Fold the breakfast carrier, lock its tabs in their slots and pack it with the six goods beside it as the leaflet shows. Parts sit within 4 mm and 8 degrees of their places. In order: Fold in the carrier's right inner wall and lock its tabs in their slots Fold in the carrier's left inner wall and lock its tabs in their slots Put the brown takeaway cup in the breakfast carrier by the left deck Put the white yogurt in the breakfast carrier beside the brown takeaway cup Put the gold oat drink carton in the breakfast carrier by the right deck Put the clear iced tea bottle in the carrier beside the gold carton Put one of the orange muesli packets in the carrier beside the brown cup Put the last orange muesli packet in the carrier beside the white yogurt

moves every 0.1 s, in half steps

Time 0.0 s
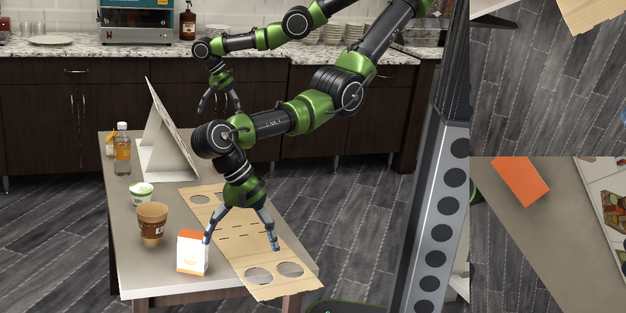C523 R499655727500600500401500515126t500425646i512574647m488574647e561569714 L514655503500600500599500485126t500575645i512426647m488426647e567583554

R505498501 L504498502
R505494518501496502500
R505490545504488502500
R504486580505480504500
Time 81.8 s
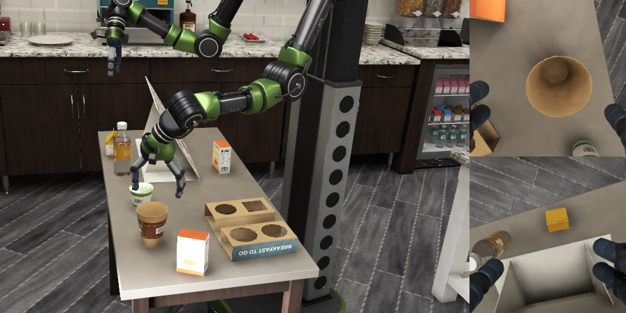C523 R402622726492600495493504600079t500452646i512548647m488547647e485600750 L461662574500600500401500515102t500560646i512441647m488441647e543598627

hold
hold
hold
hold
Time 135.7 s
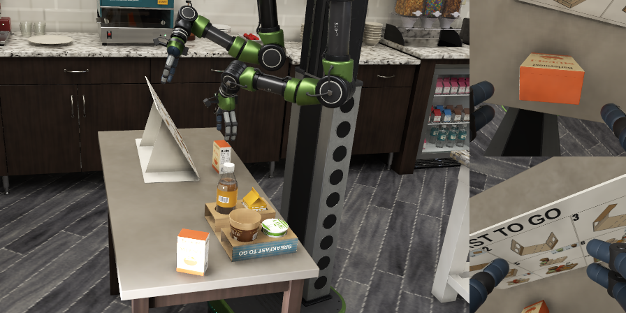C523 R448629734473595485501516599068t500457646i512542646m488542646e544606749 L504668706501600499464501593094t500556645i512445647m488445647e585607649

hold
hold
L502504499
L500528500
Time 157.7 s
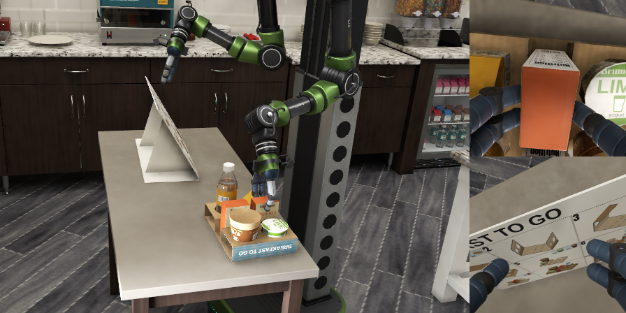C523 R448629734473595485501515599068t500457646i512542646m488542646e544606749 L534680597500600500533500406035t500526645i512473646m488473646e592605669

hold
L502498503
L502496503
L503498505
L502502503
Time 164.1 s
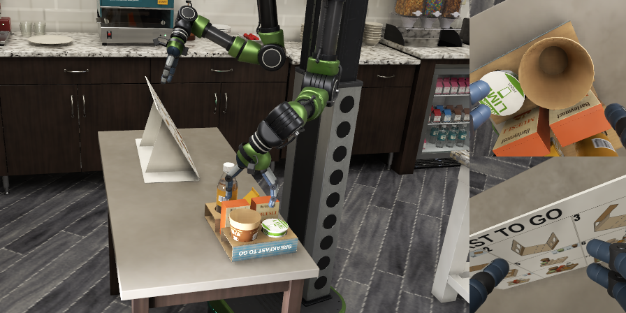C523 R448629734473595485501515599068t500457646i512542646m488542646e544606749 L522665575501600500401501515102t500560646i512441647m488442647e574608651

L480506477501414502500
L483504482498430501500
L489502488498454501500
hold
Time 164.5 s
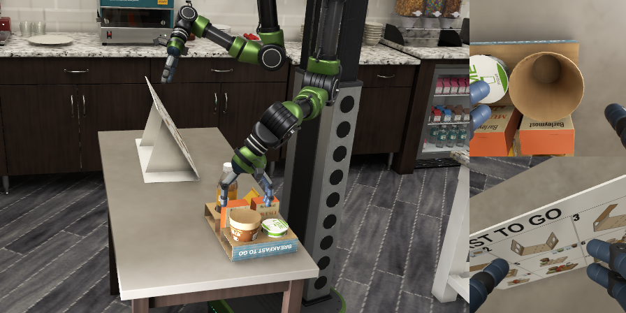C523 R448630734473595485501515599068t500457646i512542646m488542646e544606749 L519667572500600501403500477102t500560646i512441647m488442647e574608652

hold
hold
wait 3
L504498502
hold
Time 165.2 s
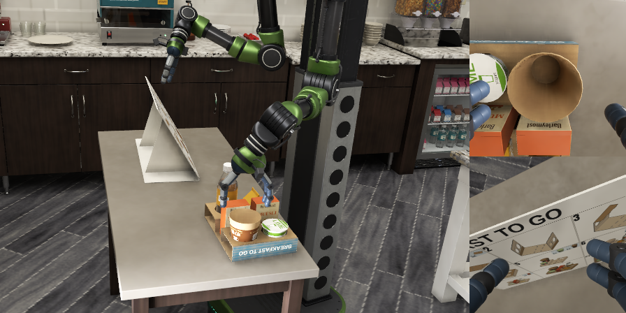C523 R448629734473595485501515599068t500457646i512542646m488542646e544606749 L519667572500600500403500475102t500560646i512441647m488442647e575608653

hold
hold
L503520501
L503540501
L503556501
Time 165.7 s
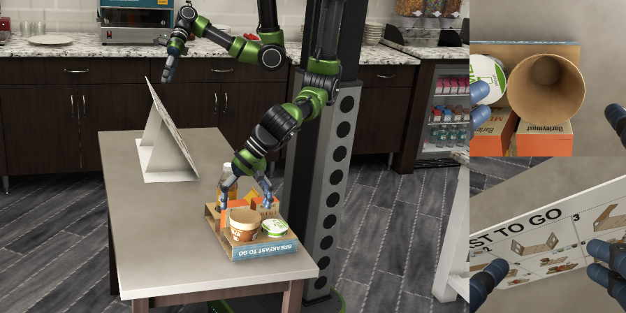C523 R448629734473595485501515599068t500457646i512542646m488542646e544606749 L519669572500600500403500475102t500560646i512441647m488442647e575608653

L503560501
L503552501
L503540501
L504524502
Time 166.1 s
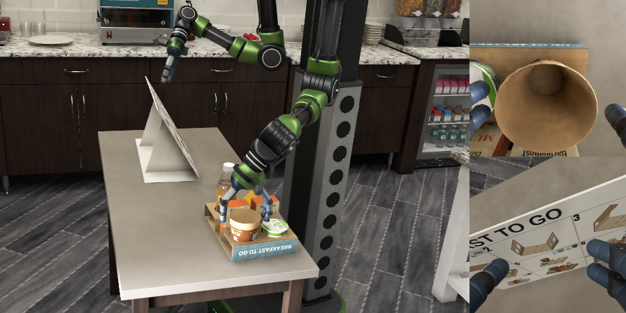C523 R448629734473595485501515599068t500457646i512542646m488542646e544606749 L519679572500600501403500475102t500560646i512441647m488442647e574608652

hold
hold
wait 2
Lt500496500i500504500m500504500
hold
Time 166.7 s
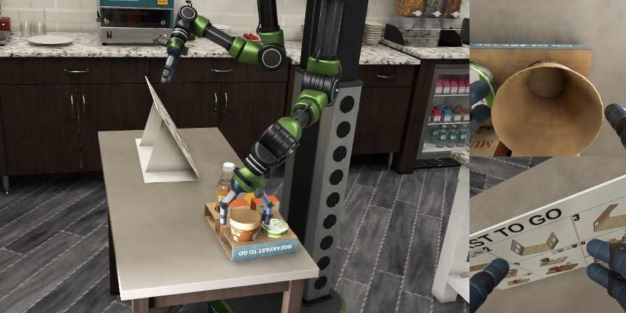C523 R448629734473595485501515599068t500457646i512542646m488542646e544606749 L520680572500600500403500475101t500560646i512442647m488442647e574608652

Lt500496500
Lt500496500i500504500m500504500
Lt500496500i500504500m500504500
Lt500496500i500504500m500504500
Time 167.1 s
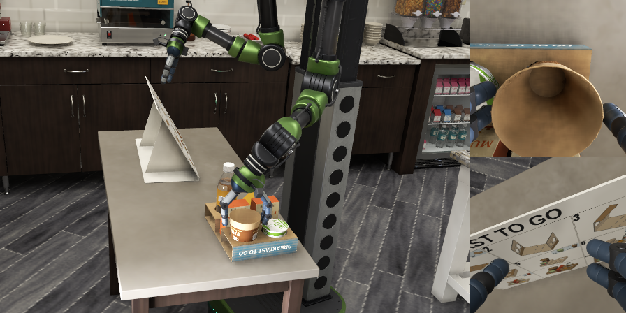C523 R448629734473595485501515599068t500457646i512542646m488542646e544606749 L520680572500600500403500475090t500554646i512447647m488447647e574608652

Lt500496500i500504500m500504500
Lt500496500i500504500m500504500
Lt500495500i500504500m500504500
Lt500495500i500504500m500504500
Lt500495500i500504500m500504500
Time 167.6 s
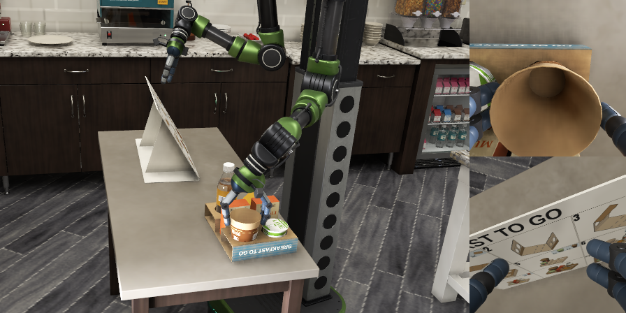C523 R448629734473595485501515599068t500457646i512542646m488542646e544606749 L520680572500600500403500475078t500548646i512453647m488453647e574608652

Lt500495500i500504500m500504500
Lt500501500i500505500m500499500
Lt500499500i500501500m500501500
Lt500496500i500502500m500503500
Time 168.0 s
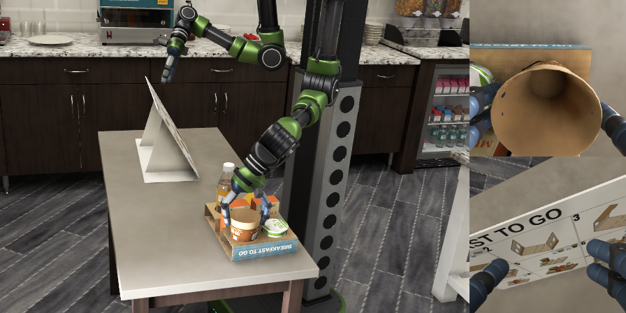C523 R448629734473595485501515599068t500457646i512542646m488542646e544606749 L520680572500600500403500475076t500547646i512455647m488453647e574608652

Lt500492500i500504500m500505500
Lm500505500
Lt500493500i500506500m500506500
Lt500494499m500507499
Lt500494499
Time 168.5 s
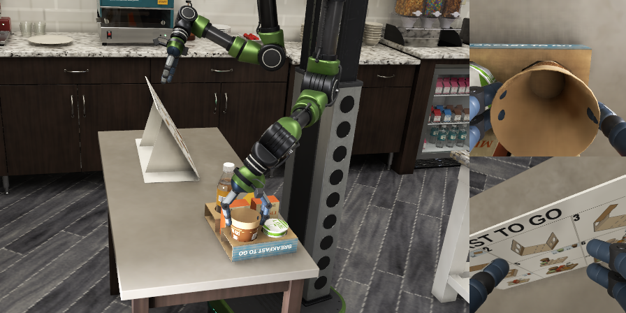C523 R448629734473595485501515599068t500457646i512542646m488542646e544606749 L520680572500600500403500475072t500544646i512456647m488455647e574608652

Li500506499
Lt500494500m500506500
hold
hold
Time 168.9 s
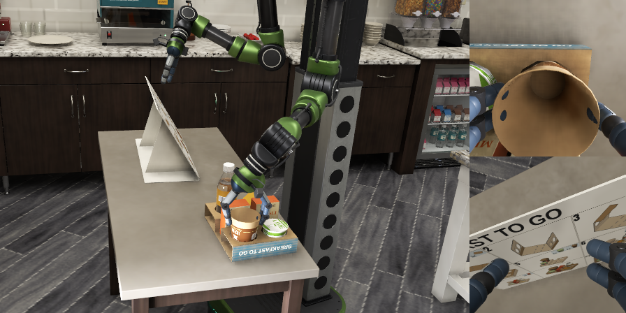C523 R448629734473595485501515599068t500457646i512542646m488542646e544606749 L520680572500600500403500475070t500544645i512458646m488456646e574608652

L501496502
L501492502
hold
L501494506t500492499i500505500m500506500
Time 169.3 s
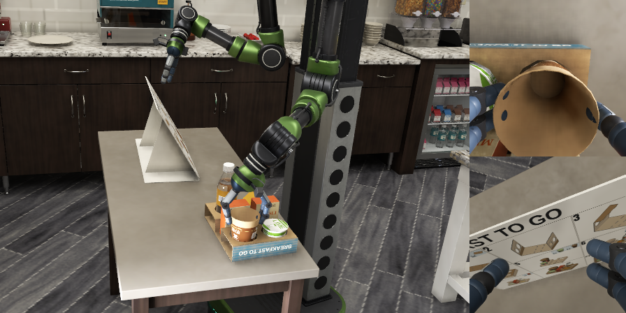C523 R448629734473595485501515599068t500457646i512542646m488542646e544606749 L519680572500600500403500475069t500543645i512458646m488457646e574608652

L500498507
L501504506
L502506503
hold
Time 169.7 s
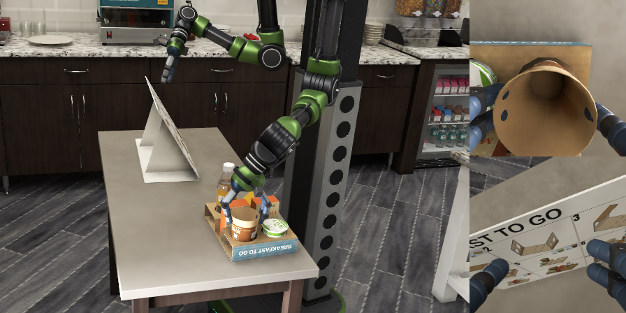C523 R448629734473595485501515599068t500457646i512542646m488542646e544606749 L519680573500600500403500475067t500541645i512458646m488457646e574608653

Lt500494500i500506500m500507500
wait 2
L502498499
hold
L503500498
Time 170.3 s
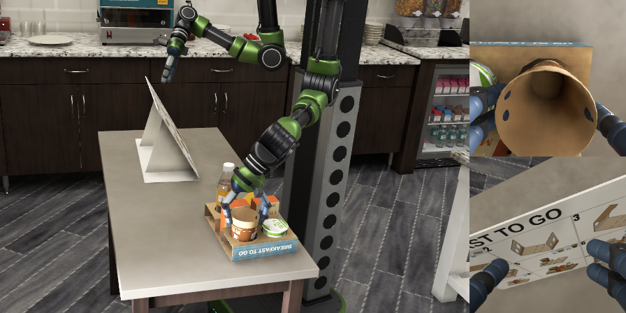C523 R448629734473595485501515599068t500457646i512542646m488542646e544606749 L519680572500600500403500475066t500542645i512459647m488458647e574608652

L502502499
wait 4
Lm500504500
Lt500497500i500502500m500502500
Lt500501500i500499500m500499500
Lt500502500i500498500m500498500
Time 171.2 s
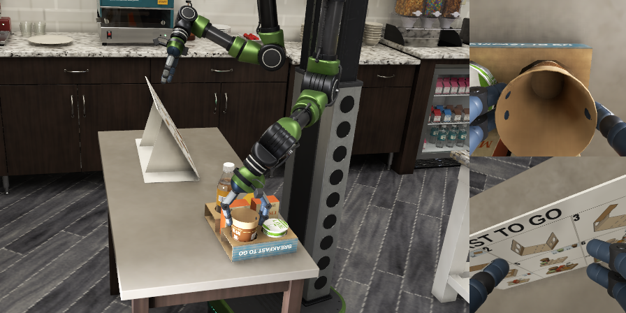C523 R448630734473595485501515599068t500457646i512542646m488542646e544606749 L519681572500600500403500475066t500542645i512459647m488458647e574608652

Lt500503500i500497500m500497500
Lt500504500i500496500m500496500
Lt500509500i500491500m500492500
Lt500514500i500486500m500487500
hold
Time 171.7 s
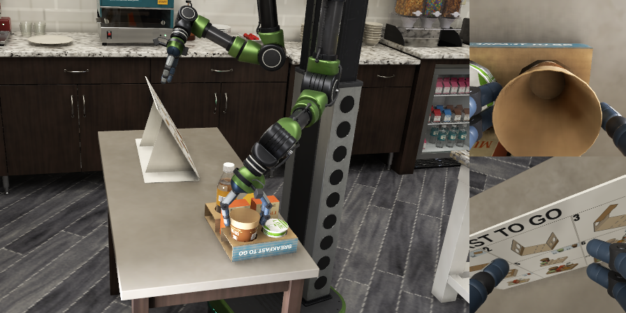C523 R448629734473595485501515599068t500457646i512542646m488542646e544606749 L520681572500600500403500475084t500551645i512450647m488450647e574608652

Lm500493500
hold
hold
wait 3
L503492501
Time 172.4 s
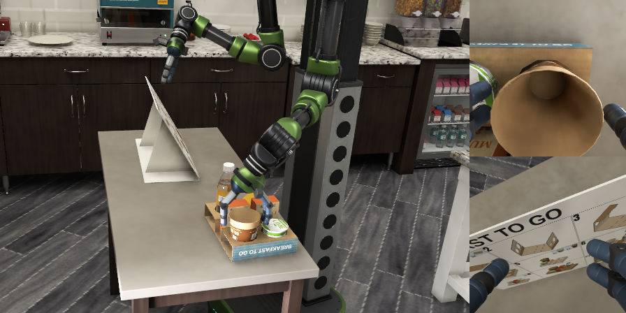C523 R448629734473595485501515599068t500457646i512542646m488542646e544606749 L519681572500600500403500475098t500558645i512443647m488443647e574608652

L501478502
L503460501
L504444502
L508432498
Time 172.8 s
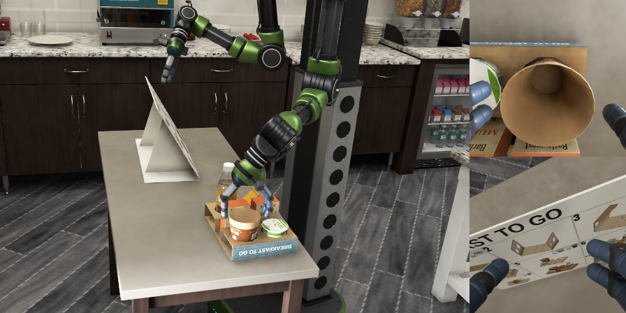C523 R448629734473595485501515599068t500457646i512542646m488542646e544606749 L520674572500600500403500475098t500558645i512443647m488443647e575608653

L512422493
L518412487
L525406483
L527412482
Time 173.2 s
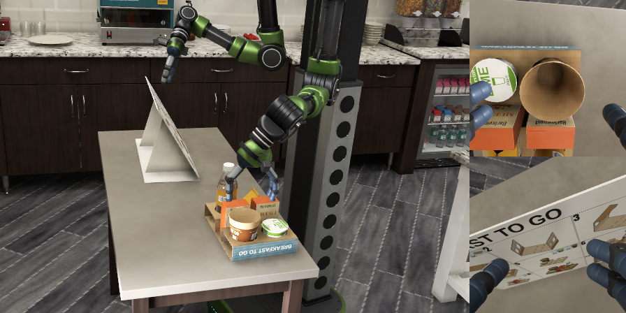C523 R448630734473595485501515599068t500457646i512542646m488542646e544606749 L522661570500600500403500475098t500558645i512443647m488443647e575608653

L525424483
L518446487
L511468491
hold
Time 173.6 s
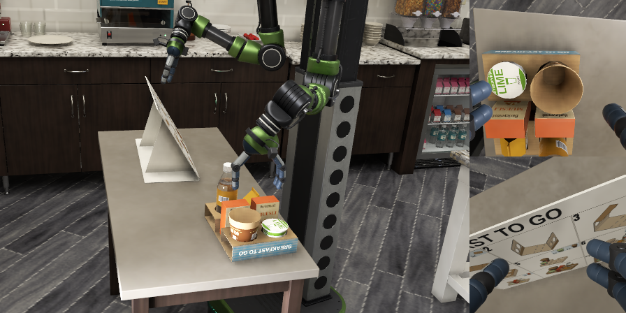C523 R448629734473595485501515599068t500457646i512542646m488542646e544606749 L525651568500600500403500475098t500558645i512443647m488443647e574608651

L503496501
hold
hold
hold
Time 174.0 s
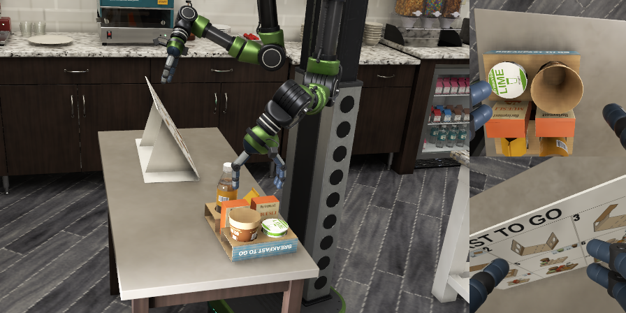C523 R448629734473595485501515599068t500457646i512542646m488542646e544606749 L525651567500600500403500475098t500558645i512443647m488443647e574608651

hold
hold
hold
hold
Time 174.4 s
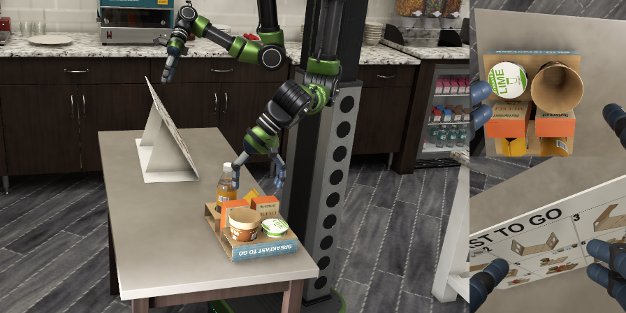C523 R448629734473595485501515599068t500457646i512542646m488542646e544606749 L525651567500600500403500475098t500558645i512443647m488443647e574608651

done
